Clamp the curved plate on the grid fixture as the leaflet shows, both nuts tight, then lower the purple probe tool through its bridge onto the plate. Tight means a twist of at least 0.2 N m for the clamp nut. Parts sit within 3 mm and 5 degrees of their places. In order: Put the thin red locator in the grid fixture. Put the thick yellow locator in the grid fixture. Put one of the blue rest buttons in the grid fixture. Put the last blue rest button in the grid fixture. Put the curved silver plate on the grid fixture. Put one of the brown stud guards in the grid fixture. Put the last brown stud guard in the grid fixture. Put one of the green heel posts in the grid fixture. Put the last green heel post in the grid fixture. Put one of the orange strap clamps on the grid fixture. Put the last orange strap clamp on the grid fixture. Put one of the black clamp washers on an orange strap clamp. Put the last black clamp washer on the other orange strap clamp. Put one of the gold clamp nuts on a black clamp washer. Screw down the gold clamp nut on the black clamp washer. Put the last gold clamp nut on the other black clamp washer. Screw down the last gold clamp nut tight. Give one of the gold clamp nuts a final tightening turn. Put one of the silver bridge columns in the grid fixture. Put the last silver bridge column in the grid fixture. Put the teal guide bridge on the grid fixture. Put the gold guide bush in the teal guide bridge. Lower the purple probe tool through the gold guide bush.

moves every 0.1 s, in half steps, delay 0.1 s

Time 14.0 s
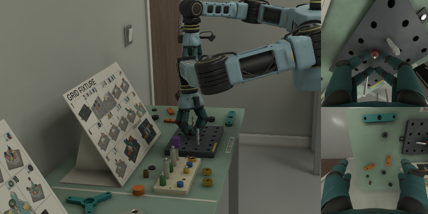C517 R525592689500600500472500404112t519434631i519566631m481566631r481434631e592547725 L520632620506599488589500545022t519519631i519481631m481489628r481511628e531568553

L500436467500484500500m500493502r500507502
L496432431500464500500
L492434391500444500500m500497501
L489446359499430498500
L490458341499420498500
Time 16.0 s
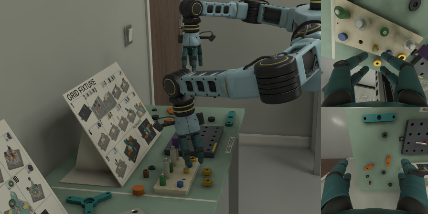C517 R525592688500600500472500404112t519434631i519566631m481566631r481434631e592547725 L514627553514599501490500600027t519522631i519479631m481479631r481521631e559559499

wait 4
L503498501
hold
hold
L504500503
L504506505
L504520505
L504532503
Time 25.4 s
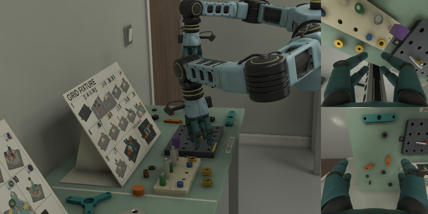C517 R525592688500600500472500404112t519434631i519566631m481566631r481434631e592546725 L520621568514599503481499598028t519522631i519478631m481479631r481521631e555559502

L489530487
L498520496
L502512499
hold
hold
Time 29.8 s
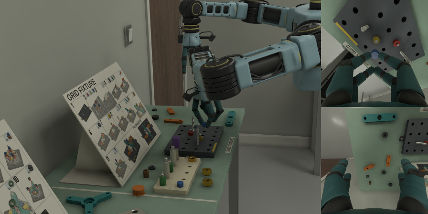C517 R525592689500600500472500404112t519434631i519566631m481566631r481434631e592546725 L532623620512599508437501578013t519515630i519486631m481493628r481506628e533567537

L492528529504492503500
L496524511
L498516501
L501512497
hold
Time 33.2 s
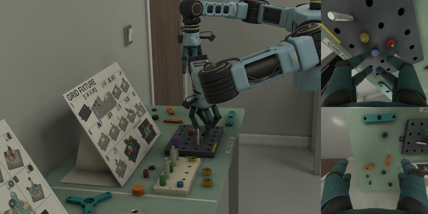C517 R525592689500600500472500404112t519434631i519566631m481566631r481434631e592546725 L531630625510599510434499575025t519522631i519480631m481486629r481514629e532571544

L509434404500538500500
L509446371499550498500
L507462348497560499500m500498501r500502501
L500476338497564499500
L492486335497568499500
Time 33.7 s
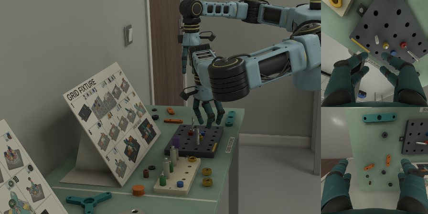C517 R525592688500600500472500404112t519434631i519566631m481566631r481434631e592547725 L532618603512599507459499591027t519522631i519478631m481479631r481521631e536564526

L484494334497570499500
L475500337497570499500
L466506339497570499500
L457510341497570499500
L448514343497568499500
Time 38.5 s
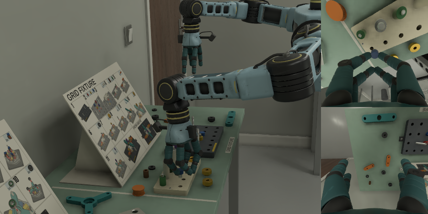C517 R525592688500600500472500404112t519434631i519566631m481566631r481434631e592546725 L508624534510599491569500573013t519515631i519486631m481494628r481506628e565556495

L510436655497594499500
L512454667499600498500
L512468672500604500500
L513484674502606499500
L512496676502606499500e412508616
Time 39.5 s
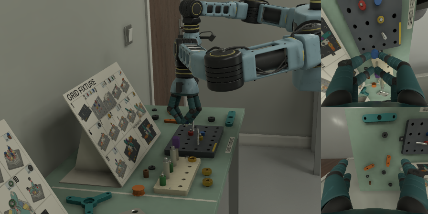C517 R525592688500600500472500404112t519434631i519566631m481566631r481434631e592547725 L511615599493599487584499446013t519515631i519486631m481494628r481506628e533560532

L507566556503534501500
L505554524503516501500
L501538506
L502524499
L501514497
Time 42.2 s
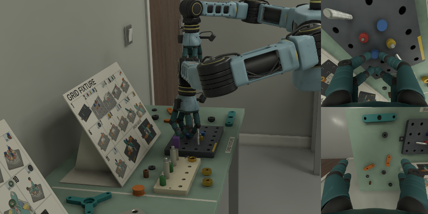C517 R525592688500600500472500404112t519434631i519566631m481566631r481434631e592547725 L511632612490599491567500425013t519515630i519486631m481494628r481506628e532567543

L501508497
L501506497
hold
hold
L502500499t500494498i500510497m500504499r500496499
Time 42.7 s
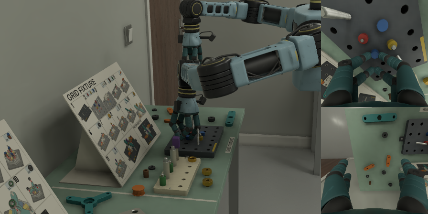C517 R525592689500600500472500404112t519434631i519566631m481566631r481434631e592547725 L511633612490599491567500425013t519515630i519486631m481494628r481506628e532567543

L502498499t500498499i500503499m500501499r500499499
Lt500501500i500499500m500499500r500501500
L502494499t500503500i500497500m500497500r500503500
L502480499t500505500i500495500m500495500r500505500
L503460496t500508500i500493500m500489502r500511502
L503430483502498499500t500504500m500489502r500511502
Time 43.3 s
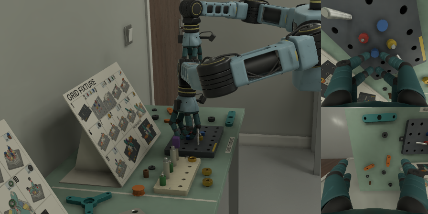C517 R525592688500600500472500404112t519434631i519566631m481566631r481434631e592547725 L511632612490599491567500425021t519519631i519482631m481490628r481510628e532567543

L503408465504494498500i500497500m500491502r500509502
L503400428506486495500m500494501r500506501
L504406394509478491500
L505430367512474488500
L506454361511474486500
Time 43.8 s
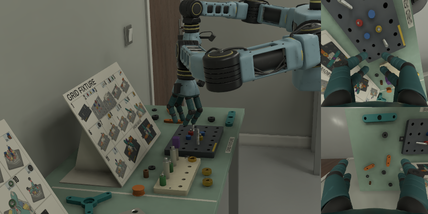C517 R525592689500600500472500404112t519434631i519566631m481566631r481434631e592547725 L511614600493600494572501431028t519522631i519478631m481479631r481521631e534560532

L505476382510478489500
L506490411506482490500
L504498449
hold
hold
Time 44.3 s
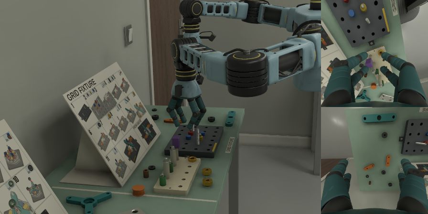C517 R525592688500600500472500404112t519434631i519566631m481566631r481434631e592547725 L512610581500600500581500441028t519522631i519478631m481478631r481522631e545558512

L501498497
hold
hold
B503502500
B512506501
B524513502
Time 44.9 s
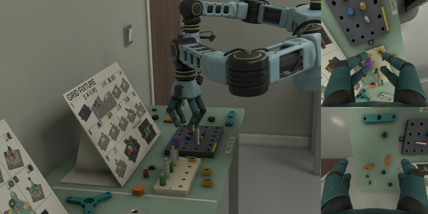C517 R525592688500600500472500404112t519434631i519566631m481566631r481434631e591547725 L512610580500600500581500441028t519522631i519478631m481478631r481522631e545557511

L495504498 B535519503
B543523503
B547525504
B546526504
B542523504
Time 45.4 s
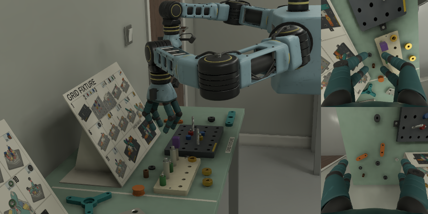C517 R503592683500600500473500404112t519434631i519566631m481566631r481434631e569547720 L491610574501600500582499442028t519522631i519478631m481478631r481522631e525558506

L509496500501500502500 B534518503
B523512502
B511506501
hold
hold
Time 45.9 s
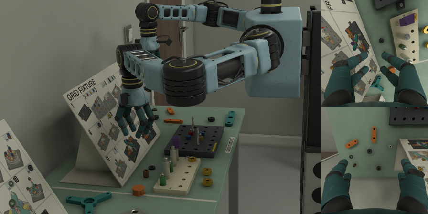C517 R485592677501600500474500403112t519434631i519566631m481566631r481434631e552546716 L474611569500600500582500443028t519522631i519478631m481478631r481522631e510557501

hold
hold
hold
L499500498
hold
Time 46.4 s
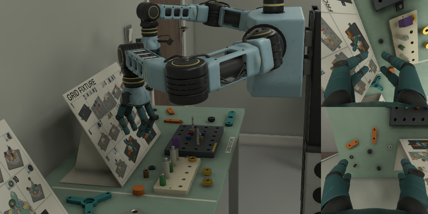C517 R485592678500600500474500403112t519434631i519566631m481566631r481434631e551547716 L475610569500600500582500443028t519522631i519478631m481478631r481522631e509558501

hold
hold
hold
hold
L503504479500490500500t500511500i500489500m500488500r500512500
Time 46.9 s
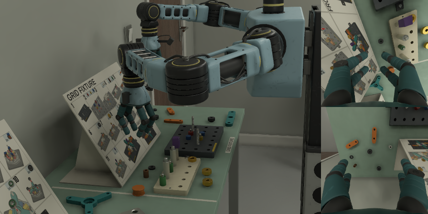C517 R486592678500600500474500403112t519434631i519566631m481566631r481434631e551547716 L475610569500600500582500443028t519522631i519478631m481478631r481522631e510557501

L504508454500480500500t500520500i500480500m500479500r500520500
L505518413500464500500
L507526381500450500500t500510500m500489500
L507532354500438500500r500505500
L508534341498432501500
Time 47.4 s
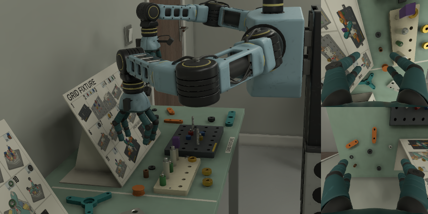C517 R485592678500600500474500403112t519434631i519566631m481566631r481434631e551547716 L475613558500600500591500457065t519541631i519460631m481460631r481540631e517557493

L507536335497430499500
L508538332497428499500
L508540332497428499500
L507542335498428501500
L508542343498432501500
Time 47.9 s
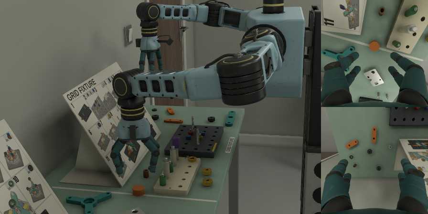C517 R485592678500600500474500403112t519434631i519566631m481566631r481434631e551547716 L476621525501600500600499506068t519542631i519458631m481459631r481542631e538553482

L508540356498440501500
L505538386498452501500
L504534420498466501500
L503528456
L505522482
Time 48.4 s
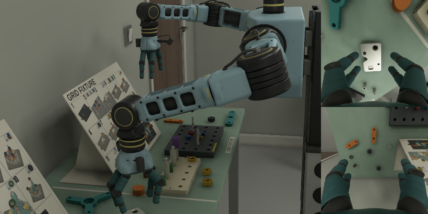C517 R485592677500600500474500403112t519434631i519566631m481566631r481434631e551547716 L477629497501600501589499545068t519542631i519458631m481459631r481542631e547550479

L503516496
L503510501
hold
hold
hold
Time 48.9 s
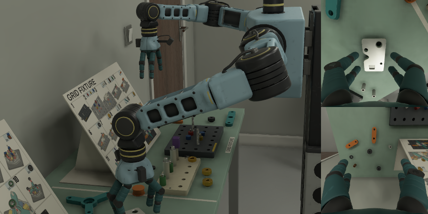C517 R485592678500600500474500403112t519434631i519566631m481566631r481434631e551547716 L477633495500600500588500548068t519542631i519458631m481459631r481542631e547550479

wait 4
L502498504
hold
hold
hold
L500502504500498500500
L498506505
L500518504
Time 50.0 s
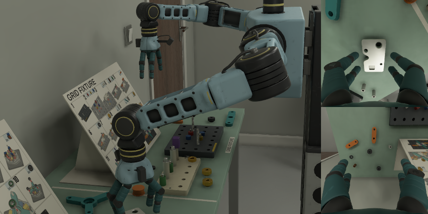C517 R485592678500600500474500403112t519434631i519566631m481566631r481434631e551547716 L477633495500600500588500548068t519542631i519458631m481459631r481542631e546550479

L501528502
L503530501
L503526501
hold
hold
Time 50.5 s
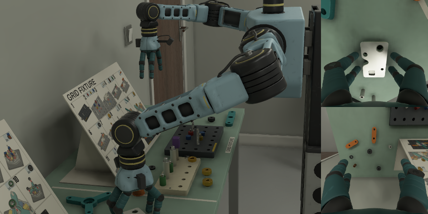C517 R485592678500600500474500403112t519434631i519566631m481566631r481434631e551547716 L476638495501600500587499548068t519542631i519458631m481459631r481542631e544551480

hold
hold
Rt500506500i500494500m500494500r500506500 Lt500495500i500505500m500505500r500495500
Rt500512500i500488500m500488500r500512500
Rt500511500i500489500m500489500r500511500 L500500500t500495500i500505500m500505500r500495500
Rt500511500i500489500m500489500r500511500 Lt500495500i500505500m500505500r500495500
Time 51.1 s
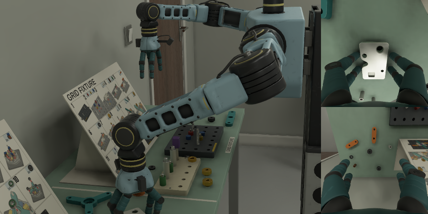C517 R485592678500600500474500403103t519441632i519560632m481560632r481440632e551547716 L476639496500600500588500548061t519539631i519461631m481461631r481539631e544551480

Rt500511500i500489500m500489500r500511500 Lt500495500i500505500m500505500r500495500
Rt500511500i500489500m500489500r500511500 Li500506500m500506500r500494500
Rt500511500i500490500m500490500r500510500 Lt500491499i500515498m500515498r500485498
Rt500511500i500490500m500490500r500510500 L503500501t500485497i500525495m500525495r500476495
Rt500511500i500489500m500489500r500511500 Lt500484497i500526494m500526494r500475494
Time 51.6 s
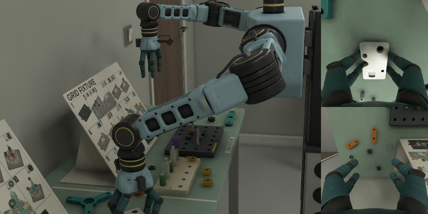C517 R485592678500600500474500403070t519458631i519544632m481544632r481456632e551547716 L476639495500600500588500548054t519535631i519464631m481465631r481535631e544552480

Rt500512500i500489500m500489500r500511500 Li500524494m500525494r500476494
Rt500512499i500489499m500489499r500511499 Lt500487498i500523495m500523495r500478495
Rt500506499i500488499m500488499r500512499 Lt500488498i500521496m500521496r500480496
Rt500506500i500493500m500493500r500507500 Li500520496m500520496r500481496
Ri500495500m500495500r500505500 Lt500489498i500519496
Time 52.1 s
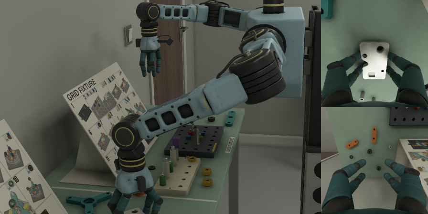C517 R485592678500600500474500403037t519475631i519528631m481528631r481472631e551547716 L476639495500600500588500548052t519534631i519465631m481465631r481534631e544551480

Rt500500501i500499500m500499500r500501500 Lm500519496r500482496
Rt500504499i500491498m500491498r500509498
Rt500501500i500497500m500497500r500503500 L503496501
R500506509500504500500t500506498i500493498m500493498r500507498 L503484501
R495512518500510500500t500499500i500501501m500501501r500499501 L503468505500498500500
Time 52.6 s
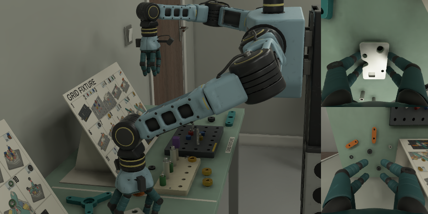C517 R485592678500600500474500403024t519480631i519520630m481520630r481480630e551547716 L476639495500600500588500548052t519534631i519465631m481465631r481534631e544551480

R491524533500518500500 L502448528501486502500e513498496
R486532545500526500500 L507432556501472502500e509500496
R481544558500532500500 L509422593500454500500
R476550569501538502500 L514420622500440500500
R472560576501544502500 L518426642500430500500
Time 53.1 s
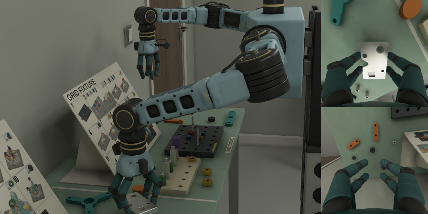C517 R483597684501600500462500408026t519479631i519521631m481521631r481479631e552549716 L477629503500600500581500559052t519534631i519465631m481465631r481534631e546551479

R470564581501546502500 L523432653500422500500
R470566581501548502500 L530436659502418499500
R471566583501548502500 L534440659502418499500
R472566580501548502500 L542446660502416499500
R472566580501546502500 L546450660502416499500
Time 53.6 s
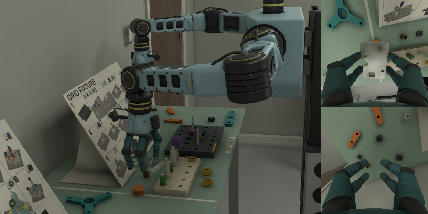C517 R476610700501600500434500424026t519479631i519521631m481521631r481479631e551554716 L481616533499600500539501592052t519534631i519465631m481465631r481534631e538553482

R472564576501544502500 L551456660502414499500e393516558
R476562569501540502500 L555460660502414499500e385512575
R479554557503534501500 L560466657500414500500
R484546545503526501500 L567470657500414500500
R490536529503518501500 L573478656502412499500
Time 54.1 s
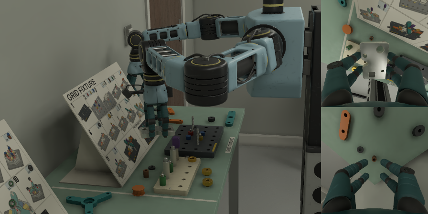C517 R471623715501600499415501447026t519479631i519521631m481521631r481479631e547559712 L491607565500600499480501598052t519534631i519465631m481465631r481534631e517556494

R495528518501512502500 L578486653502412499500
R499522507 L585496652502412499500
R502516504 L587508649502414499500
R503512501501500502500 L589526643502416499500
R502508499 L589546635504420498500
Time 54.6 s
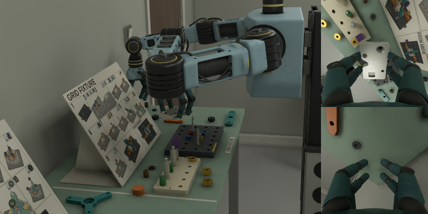C517 R469629719501600499411501455026t519479631i519521631m481521631r481479631e544562709 L506605596500600498426501568052t519534631i519465631m481465631r481534631e497559522

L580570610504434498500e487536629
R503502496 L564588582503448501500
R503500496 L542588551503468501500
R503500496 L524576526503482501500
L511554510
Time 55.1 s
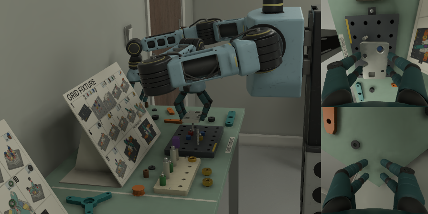C517 R469631719500600500411500455026t519479631i519521631m481521631r481479631e544563709 L520618618500600498404501529052t519534631i519465631m481465631r481534631e493566547

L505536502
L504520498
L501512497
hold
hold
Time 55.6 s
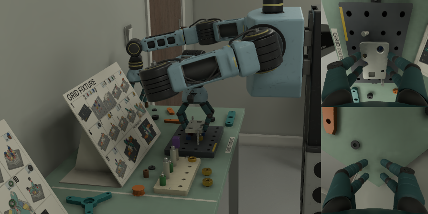C517 R469631719500600500411500455026t519479631i519521631m481521631r481479631e544563709 L522626619500600499403500526052t519534631i519465631m481465631r481534631e494570548

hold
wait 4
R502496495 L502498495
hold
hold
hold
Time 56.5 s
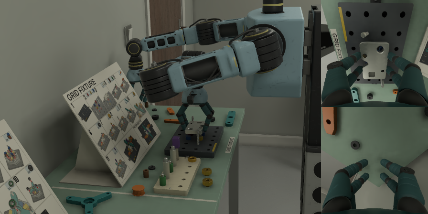C517 R469631719500600500411500455026t519479631i519521631m481521631r481479631e544563709 L522627619500600500403500526052t519534631i519465631m481465631r481534631e494570548

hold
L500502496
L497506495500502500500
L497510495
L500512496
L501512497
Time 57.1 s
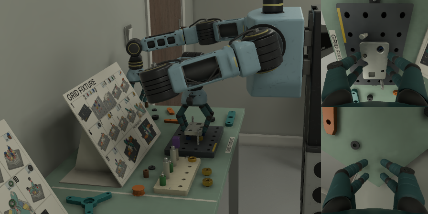C517 R469631719500600500411500455026t519479631i519521631m481521631r481479631e544563709 L521628618500600499404500527052t519534631i519465631m481465631r481534631e494570547

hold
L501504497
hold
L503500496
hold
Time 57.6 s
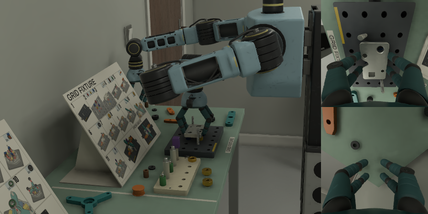C517 R469631719500600500411500455026t519479631i519521631m481521631r481479631e544563709 L521630618500600499404500527052t519534631i519465631m481465631r481534631e495571547

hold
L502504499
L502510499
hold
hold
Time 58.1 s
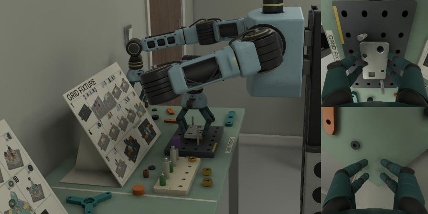C517 R469631719500600500411500455026t519479631i519521631m481521631r481479631e544563709 L521631618500600499404500527052t519534631i519465631m481465631r481534631e495571547

hold
R509494505500516500500 Lt500492499i500514498m500514498r500486498
R517490516500534500500 Lt500497500i500505500m500505500r500495500
R525484533500562500500e515488517 L501498497t500501500i500499500m500499500r500501500
R533478546500582500500 L501494497t500503500i500497500m500497500r500503500
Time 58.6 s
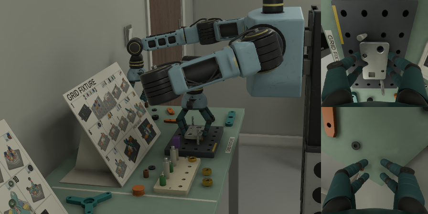C517 R470630720500600500406500465026t519479631i519521631m481521631r481479631e545563710 L521631618500600500404500527054t519535631i519465631m481465631r481535631e495572547

R537478553500596500500 L501480497t500505500i500495500m500495500r500505500
R539482552500598500500 L498460496500504500500t500506500i500494500m500494500r500506500
R532494544502582499500 L486434489500518500500t500504500i500496500m500496500r500504500
R525506533502560499500 L469418477500540500500i500498500
R515514517502536499500 L447420463500568500500
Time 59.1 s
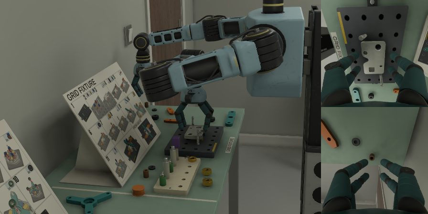C517 R477627731500600500403500526026t519479631i519521631m481521631r481479631e551560715 L520624618500600500405500532066t519541631i519459631m481459631r481541631e494569546

R507518505 L429434450500592500500
R504514498 L422456440500608500500
R503510496 L421472434500614500500
L426486429500616500500
L429496427500616500500
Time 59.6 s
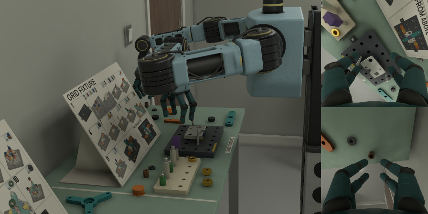C517 R478631732500600500407500537026t519479631i519521631m481521631r481479631e552562716 L505613607501600500446500584067t519541631i519459631m481459631r481541631e494561533

L435504425500616500500
L438508421500616500500
L443514419501616502500
L447516417501616502500
L452520414501618502500
